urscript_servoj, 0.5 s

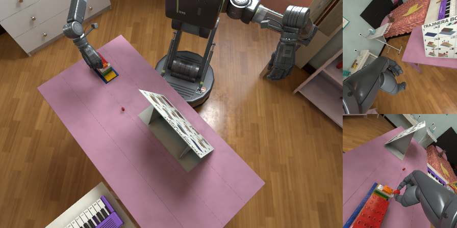R joints 96 79 -98 93 120 -58 -57, 459 -389 133, 0 0 -100, 50 86 0, 3, tips 15 33 124, 16 60 125, 7 44 65, -10 41 59, -22 41 53. L joints 93 79 -38 112 81 -109 39, 390 428 408, 0 0 -100, -97 -25 0, 26, tips 15 -26 124, 21 -67 126, 4 -67 125, -12 -68 122, -28 -70 109. Torso joints 219. Base. Camera 1014 186 1223, -35 -9 -93, -32 95 3
servoj([1.6841, 1.3800, -1.7110, 1.6242, 2.0998, -1.0154, -0.9874]) # right
rq_move(246) # right
set_thumb([0.015, 0.033, 0.124]) # right
set_index([0.016, 0.060, 0.125]) # right
set_middle([0.007, 0.044, 0.065]) # right
set_ring([-0.010, 0.041, 0.059]) # right
set_little([-0.022, 0.041, 0.053]) # right
servoj([1.6276, 1.3830, -0.6584, 1.9520, 1.4105, -1.9008, 0.6759]) # left
rq_move(186) # left
set_thumb([0.015, -0.026, 0.124]) # left
set_index([0.021, -0.067, 0.126]) # left
set_middle([0.004, -0.067, 0.125]) # left
set_ring([-0.012, -0.068, 0.122]) # left
set_little([-0.028, -0.070, 0.109]) # left
set_torso([0.219])
set_base([0.000, 0.000, 0.0000])

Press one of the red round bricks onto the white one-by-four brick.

servoj([1.6992, 1.3779, -1.7803, 1.6292, 2.1144, -0.9640, -1.0143]) # right
rq_move(255) # right
set_thumb([0.016, 0.041, 0.122]) # right
set_index([0.017, 0.053, 0.123]) # right
set_little([-0.021, 0.041, 0.053]) # right
set_ring([-0.012, -0.069, 0.122]) # left
set_base([0.000, 0.000, 0.0001])
